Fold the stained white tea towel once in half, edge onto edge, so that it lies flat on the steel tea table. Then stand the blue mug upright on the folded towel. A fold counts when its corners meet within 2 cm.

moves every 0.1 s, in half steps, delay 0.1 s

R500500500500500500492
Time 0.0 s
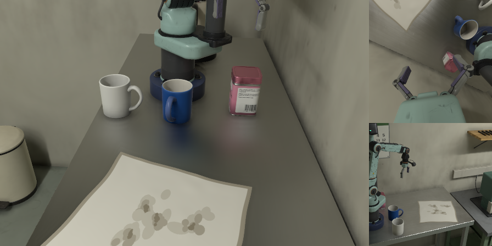C532 R527543409500600500434500575092e504472470

R501514488500488500500
R503536472500470500481
R505562451500448500500
R508580437500432500484
R509592429500424500500
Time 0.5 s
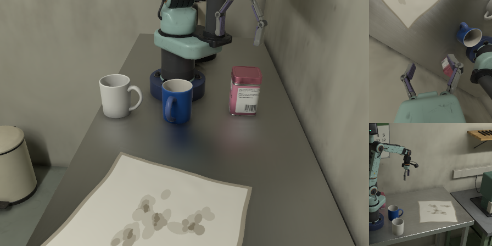C532 R528549404500600500421500561071e506473465

R510596425500420500485
R510598425500418500500
R508598423498418500486
R508606425498418500500
R508616425498420498491
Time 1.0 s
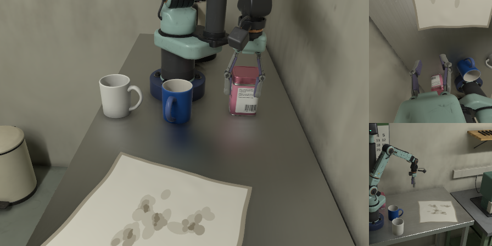C532 R530572387500600500400500503041e514485442

R509626433500426498500
R508632441500436500500
R506626457500454500500
R503616474498470500500
R503596486
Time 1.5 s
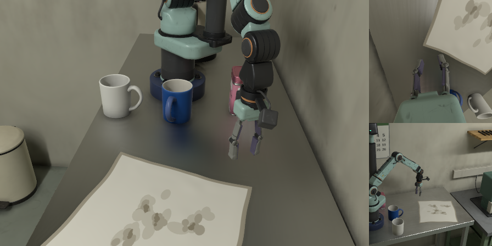C532 R531597376500600501408500462034e520503426

R501574494
R502548498
R500526500
R500510500500498500500
R500502500
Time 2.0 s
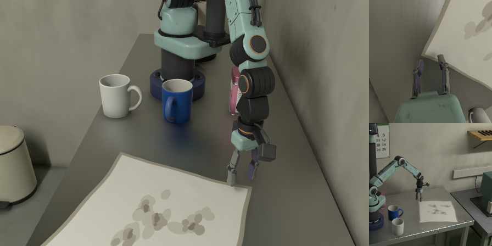C532 R532608375500600500409500459034e521510422

hold
hold
R500502498
R495514490
R490524485
R490526485
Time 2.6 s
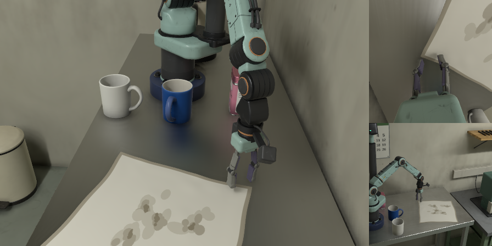C532 R531609374500600500409500459034e521510422

R495518490
hold
R500506500
R500506500
R500508500500500500493
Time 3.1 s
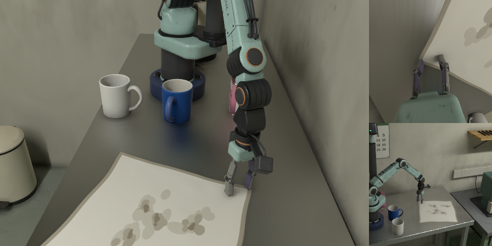C532 R530612373500600500409500459034e521514420

hold
R500506502500500500492
hold
hold
R498506502
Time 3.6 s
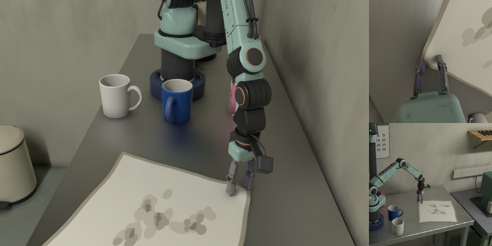C532 R531612373500600500409500459027e521514420

R498504502500500500493
hold
R500506502
hold
R500506502502500502493
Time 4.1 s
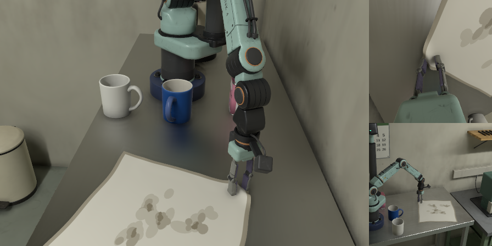C532 R531612373501600499409500459020e521513420

hold
hold
R498506502500500500500
R498504502500500500493
R498506502500500500493
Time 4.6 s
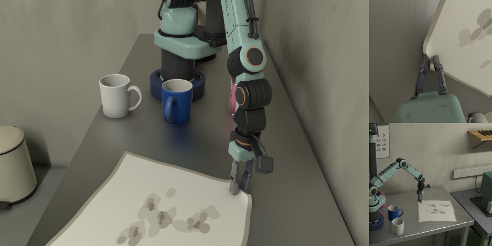C532 R531612373500600500409500459011e521514420

hold
R500504500
hold
R500506500
R500506500500500500495
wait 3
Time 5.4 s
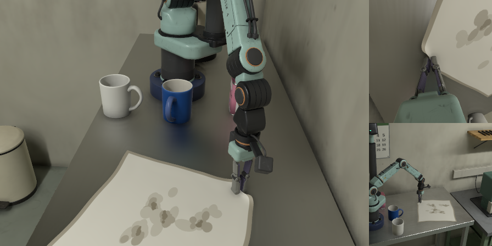C532 R531612373500600500409500459002e521514420

hold
hold
R500504502
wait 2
R483488488500512500500
R463470472500528500500
R439448452500548500500
R426434441500564500500
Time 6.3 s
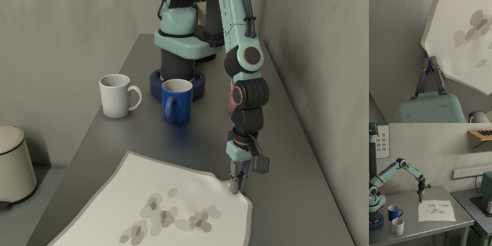C532 R527609370500600500406500467002e517513419

R415426438500578500500
R409426439500584500500
R404426443500586500500
R400430448500586500500
R393434457500580500500
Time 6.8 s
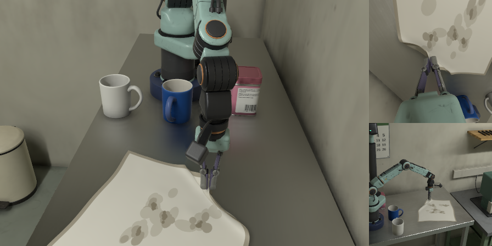C532 R512596359500600500401500515002e506512417

R388440465500572500500
R381444480500558500500
R379450492500548500500
R378456510500542500500
R380462528500540500500
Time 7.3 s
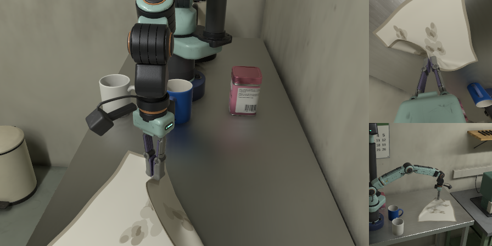C532 R486582352500600500422500563002e491512417

R395470557500538502500
R414480583500536502500
R446492602500532500500
R474502605500528500500
R501510590502520500500
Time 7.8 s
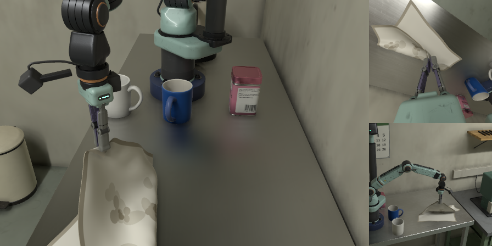C532 R467578366500600499441501581002e482498428

R513514569502512500500
R514512541502506500500
hold
R503502506500502500500
hold
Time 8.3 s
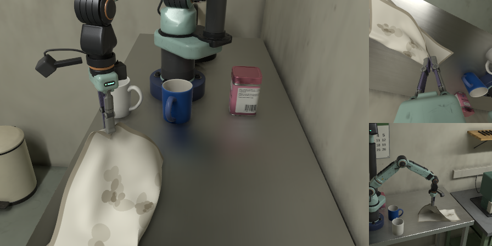C532 R469580377500600500447500585002e483493433

hold
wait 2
R510518515500496500500
R521534532500492500500
R535552551500494500500
R542560558500502500500
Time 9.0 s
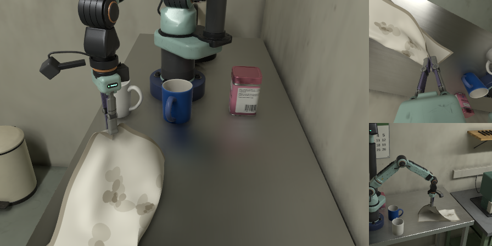C532 R470582379500600500446500584002e483493433

R540572560500516500500
R534580559500526500500
R519586548500530500500
R503586534500526500500
R494576521500520500500
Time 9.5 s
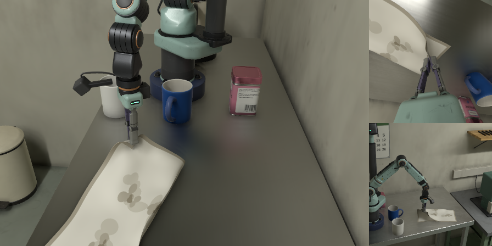C532 R477599391500600500456500590002e482495431

R489562511500514500500
R493538507
hold
hold
hold
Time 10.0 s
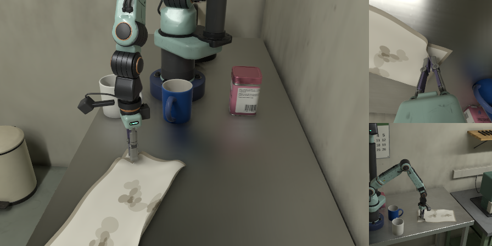C532 R476608394500600500463500593002e480500428

hold
R500500500500500500540
R500500500500500500540
R500500500500500500540
R500500500500500500538
hold
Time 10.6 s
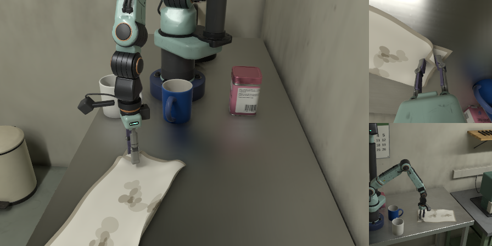C532 R476608394500600500463500593041e480500428

hold
hold
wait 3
R494506505
R489510511500500500494
R484512522
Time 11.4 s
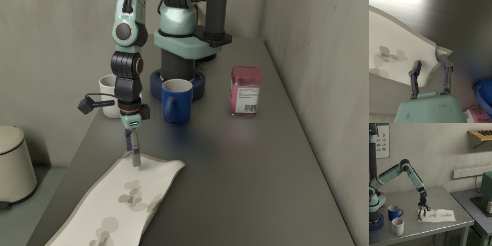C532 R475609394500600500463500593046e480500428

R485506530500500500486
R485502534
R486498536500500500493
R487502533e497492508
R489506529e498496504
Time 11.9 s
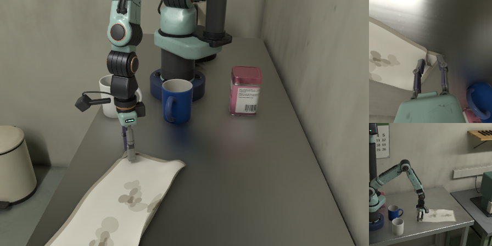C532 R473610399500600500463500593026e478499429

R492510521
R493508513
R497506506
hold
R500502502
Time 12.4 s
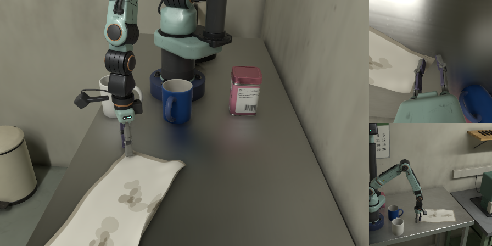C532 R471611403500600500463500593026e478499429

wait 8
R500500500
R500488500
R502470498500500500516
R503448492
R506432483500500500533
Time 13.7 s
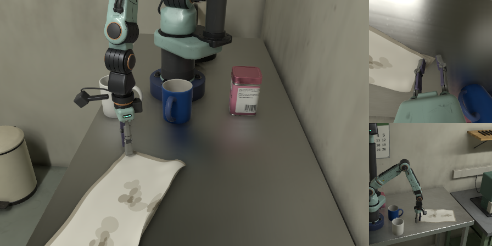C532 R471610404500600500463500593026e478497430

R508422477
R509418473500500500530
R510424475
R508434479
R505456487
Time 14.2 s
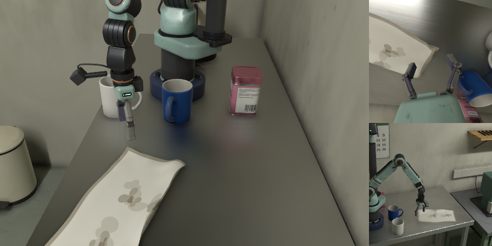C532 R473593399500600500463500593070e483488439

R503478494
hold
hold
hold
R500522498500500500482
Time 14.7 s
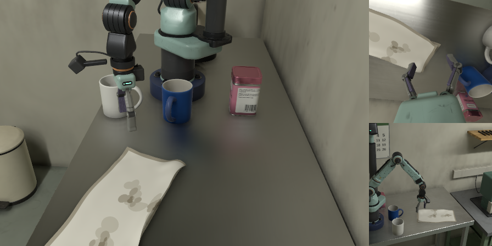C532 R473589398500600500463500593070e483486440

R500546496500500500467
R499570494
R499580494500500500474
R500578496
R500572498
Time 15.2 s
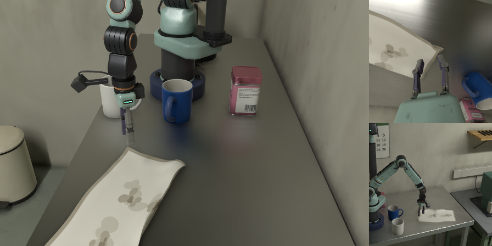C532 R473600397500600500464500593034e481492434

R500558500
R500544500
R500526500
hold
hold
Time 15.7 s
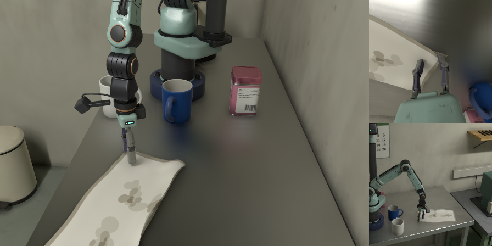C532 R473610397500600500463500593034e479500428

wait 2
R500504502
R500508500
hold
R500502500
R500500500
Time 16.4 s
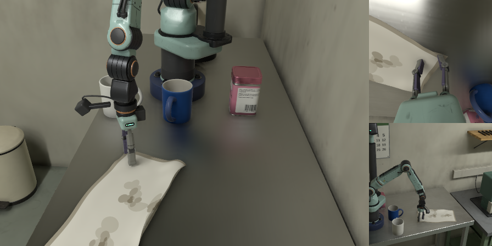C532 R473611397500600500463500593034e479501427

R500502500
hold
R500502500500500500494
hold
R500502500
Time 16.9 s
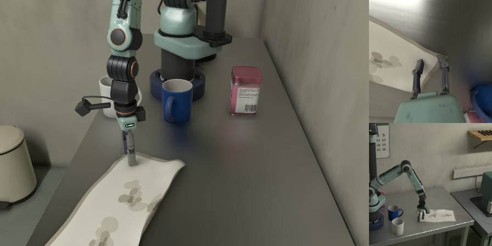C532 R473612397500600500463500593034e479501427

hold
hold
hold
R500504500500500500495
hold
hold
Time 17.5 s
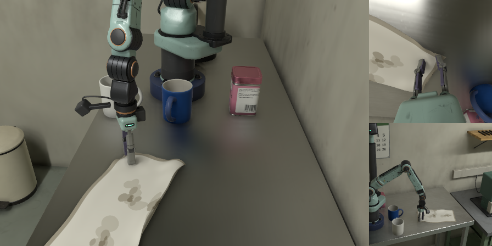C532 R473611397500600500463500593023e479501427

R500502502
hold
hold
R500504500
hold
hold
hold
R500504500500500500511
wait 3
R500492502
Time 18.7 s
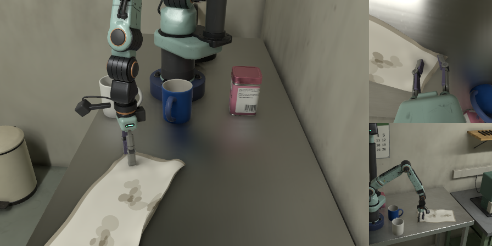C532 R473612397500600500463500593034e479501427

R500478502500500500514
R500450500
R500428500500500498518
R500416500
R500420500
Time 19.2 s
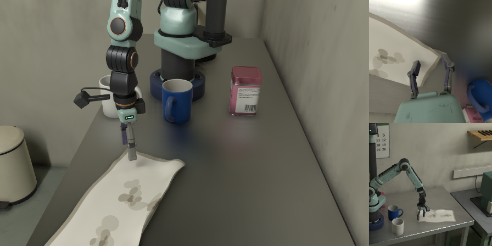C532 R473605397500600500463500593056e480496431

R500444500
hold
hold
hold
hold
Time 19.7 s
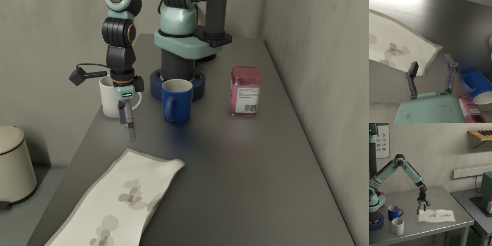C532 R473595397500600500463500593060e482490437

R500474502
R505446506502498500505
R517418526506490497500
R531408553513480491512
R549422586518468484500
R561444608522458480510
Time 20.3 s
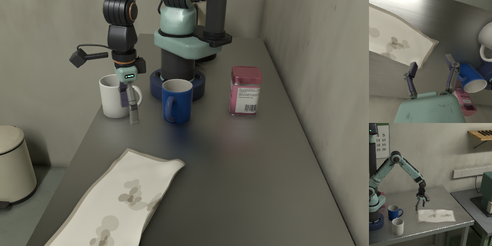C532 R475584400502600502459499591070e485483444

R571468624526454475500
R576484631525452471508
R573494629525452469500
R571500624521454470506
R563510608517460472500
